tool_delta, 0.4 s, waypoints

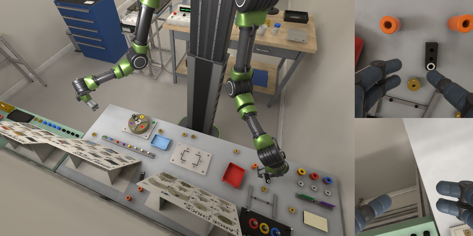R -612 857 717, 0 100 0, 82 0 -58, 50, tips 0 -34 131, 12 33 132, -12 33 132. L 414 885 261, -1 100 0, 99 1 -16, 31, tips 0 25 146, 12 -23 146, -12 -24 147. Base. Camera 1808, -4 81 58, 100 4 0

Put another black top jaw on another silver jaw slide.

R500500500500500500501t500500500i500500500m500501500 L511530505499500490501t500500500i500500500m500500500 B500500500
